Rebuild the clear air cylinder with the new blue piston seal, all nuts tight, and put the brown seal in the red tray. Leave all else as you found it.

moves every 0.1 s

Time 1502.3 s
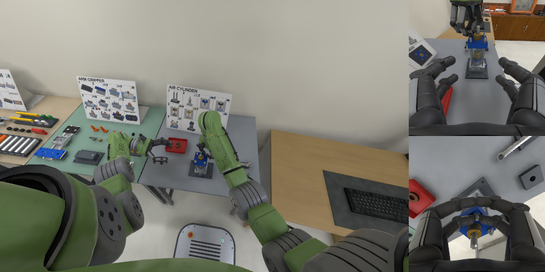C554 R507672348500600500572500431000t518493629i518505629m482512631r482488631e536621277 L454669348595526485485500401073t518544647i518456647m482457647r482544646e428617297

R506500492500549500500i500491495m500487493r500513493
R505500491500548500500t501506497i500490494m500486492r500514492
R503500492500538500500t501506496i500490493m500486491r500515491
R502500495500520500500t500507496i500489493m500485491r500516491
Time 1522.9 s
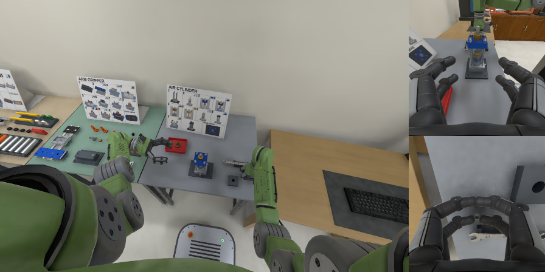C554 R565706328500600500401500515000t519494630i518504630m482512631r482488631e554642251 L453669348595526485485500401073t518544647i518456647m482457647r482544646e427617297

R500498499500499500500t500512491i500481486m500479485r500521485
R500495499500497500500t500513491i500480485m500478485r500522485
R500490500500493500500t500513490i500480484m500477484r500523484
R500484500500488500500i500479484m500477483r500523483
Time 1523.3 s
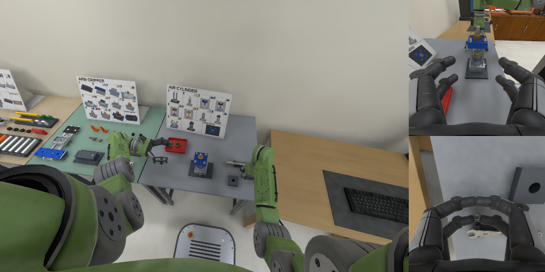C554 R565703328500600500400500508000t519494630i518505630m482512631r482488631e554642251 L453669348595526485485500401073t518544647i518456647m482457647r482544646e427617297

R499480501500484500500t500514490i500478483m500476483r500524483
R497478502500481500500t500514489i500478482m500475482r500525482
R494480503499480500500t500514489i500478482m500475481r500525481
R493484504499480500500t499515489m500474480r500526480
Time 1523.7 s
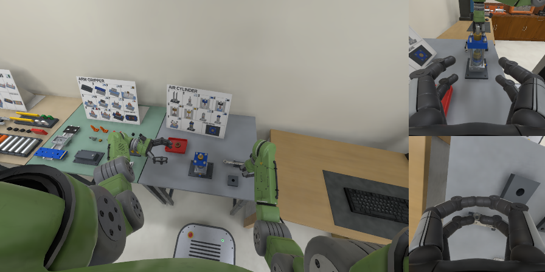C554 R563695329500600500402500481000t519494629i518504630m482512631r482488631e554640253 L453669348595526485485500401073t518544647i518456647m482457647r482544646e427617297

R491486505500480500500i500477481
R490487505500480500500t500515488m500473479r500527479
R490487505500481500500t500516488i500476480m500472478r500528478
R490487506500480500500t500516487i500475479
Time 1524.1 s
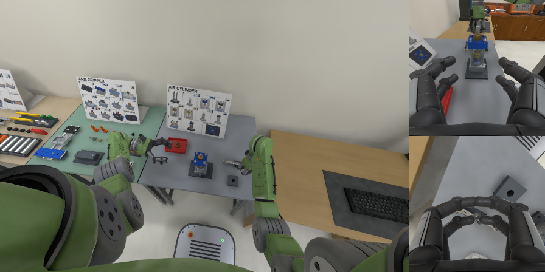C554 R559689332500600500411500454000t518494629i518504629m482512631r482488631e553639255 L453669348595526485485500401073t518544647i518456647m482457647r482544646e427617297

R490487506500480500500t500517487i500475478m500471477r500529477
R491487506500480501500m500471476r500529476
R491487506500480501500t501518486i500474477m500470475r500530475
R491487505500480500500i500473476
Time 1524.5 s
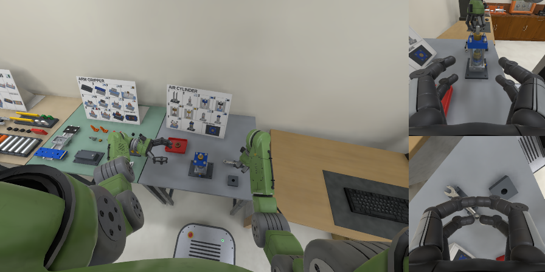C554 R555684335500600500428500430000t519494629i518504629m482512631r482488631e552636258 L453669348595526485485500401073t518544647i518456647m482457647r482544646e427617297

R490487505500481500500t500518485i500473475m500469474r500531474
R490487505500481500500i500472475m500469473r500531473
R490487506500480500500
R490487505500480500500
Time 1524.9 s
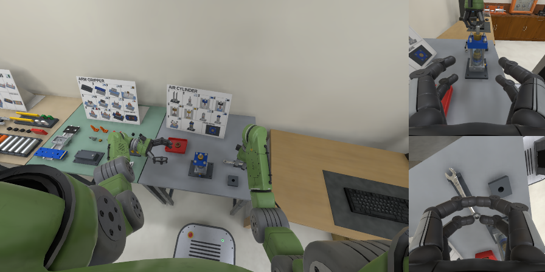C554 R551679337501600500451500413000t519494629i518504629m482512631r482488631e551634262 L453669348595526485485500401073t518544647i518456647m482457647r482544646e427617297

R490487505500480501500
R490487505500480501500
R489488506500480500500
R487490505500480500500
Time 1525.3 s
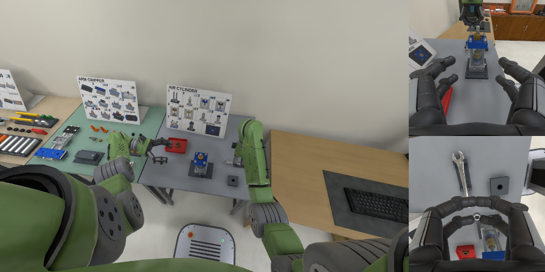C554 R546674340500600500478500402000t519494629i518504629m482512631r482488631e550631265 L453669348595526485485500401073t518544647i518456647m482457647r482544646e427617297

R486491506500481500500
R485493506500481500500
R484493506500480500500
R484493506500480501500
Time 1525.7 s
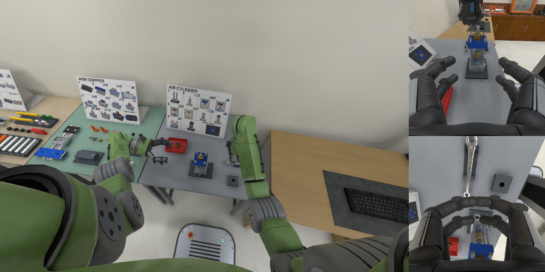C554 R539671343501600499506499400000t519494629i518504629m482512631r482488631e548628268 L453669348595526485485500401073t518544647i518456647m482457647r482544646e428617297

R484493505501480501500
R484493505501480501500
R484493506500480500500
R485493506500481500500
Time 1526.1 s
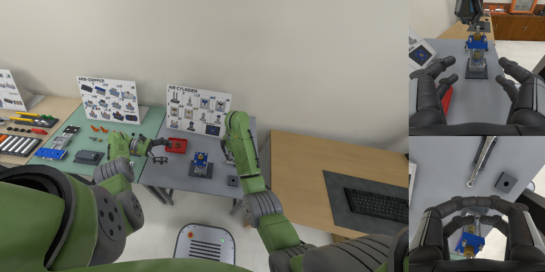C554 R532669346501600499534499406000t519494629i518504629m482512631r482488631e546625272 L453669348595526485485500401073t518544647i518456647m482457647r482544646e428617297

R485493506500481500500
R485493506501480501500
R484493505500480501500
R484493505500480500500
